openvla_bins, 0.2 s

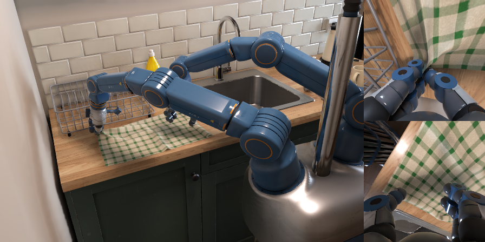R 0 -9 1301, 1 83 55, -88 -25 40, 62, tips 0 -43 116, 15 41 117, -15 42 117. L -342 32 1332, -21 77 61, 34 64 -69, 0, tips 0 7 117, 17 -9 120, -18 -5 118. Camera 1604, -5 -88 -48

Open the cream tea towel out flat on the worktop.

133 133 129 125 150 141 137 128 128 128 128 128 128 128 128 128 128 128 128 128 128 128 0 128 128 128 128 128 128 128 128 128
